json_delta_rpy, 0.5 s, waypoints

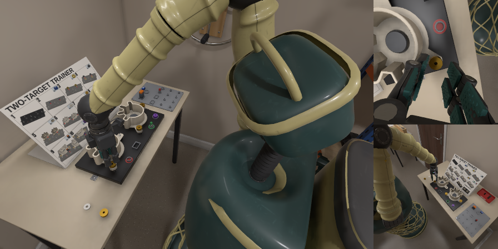R 517 73 118, 0 0 -100, -93 37 0, 34. Base. Camera 101 324 737, 31 -64 -70, -85 -51 9

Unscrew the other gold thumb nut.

{"arm": {"position": {"x": 0.1, "y": -1.7, "z": -29.8}, "rotation": {"roll": 0.0, "pitch": 0.1, "yaw": -10.6}}, "base": {"forward": 0.2, "left": 0.1, "turn_left": 0.0}}
